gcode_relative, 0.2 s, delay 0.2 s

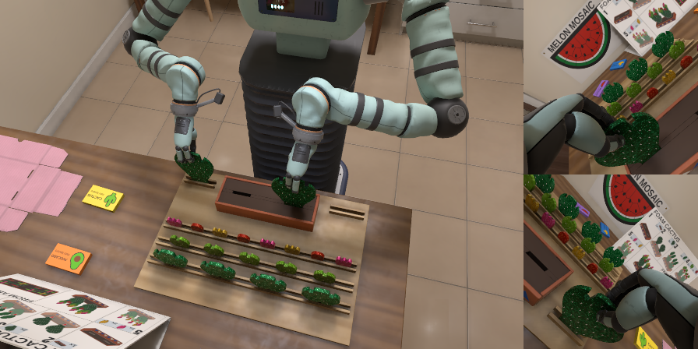R 380 -202 136, 1 0 -100, 100 1 1, 5, tips 13 30 104, 18 48 105, 3 47 105. L 413 72 162, 0 -6 -100, -100 -3 0, 4, tips 13 -31 104, 18 -47 105, 4 -48 104. Base. Camera 899 179 934, -53 -20 -83, -27 96 -6

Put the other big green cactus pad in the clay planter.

T1 G91 G1 X1.0 Y1.5 Z12.7 A0.0 B0.5 C-0.4 S1.4
T2 G91 G1 X-0.6 Y0.6 Z-4.0 A0.0 B-0.3 C0.0 S0.0
